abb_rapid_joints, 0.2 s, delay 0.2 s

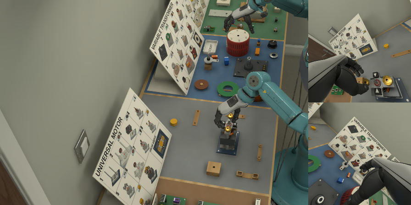R joints 9 18 -15 125 7 -91 22, 419 -209 1048, 0 0 -100, 100 0 0, 96, tips 15 -12 123, 21 106 124, 4 106 125. L joints 6 45 -25 124 9 -90 68, 392 318 1013, -1 0 -100, -86 -51 1, 32, tips 15 -23 124, 24 -70 126, 7 -71 126. Torso joints 487. Base. Camera 262 1402 2280, 25 -65 -72, -96 -26 -10
T_ROB_R: MoveAbsJ [8.7,17.6,-14.7,125.0,7.3,-91.5,21.8], vmax, fine, tool0;
T_ROB_R: g_MoveTo 96.0;
T_ROB_R: Set_thumb [15.1,-11.9,123.1];
T_ROB_R: Set_index [21.2,105.6,124.3];
T_ROB_R: Set_middle [4.1,106.2,125.3];
T_ROB_L: MoveAbsJ [6.4,44.9,-24.5,124.2,9.3,-89.5,68.0], vmax, fine, tool0;
T_ROB_L: g_MoveTo 32.1;
T_ROB_L: Set_thumb [15.2,-23.5,124.4];
T_ROB_L: Set_index [23.9,-70.5,125.5];
T_ROB_L: Set_middle [6.7,-70.7,125.8];
Set_torso [487.1];
Set_base [0.0,0.0,0.0];

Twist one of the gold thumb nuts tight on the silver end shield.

T_ROB_L: MoveAbsJ [6.3,39.2,-25.4,117.9,1.9,-93.2,75.1], vmax, fine, tool0;
T_ROB_L: g_MoveTo 31.6;
T_ROB_L: Set_thumb [14.9,-23.0,124.3];
T_ROB_L: Set_middle [6.7,-70.6,125.8];
Set_base [-0.1,0.0,0.0];
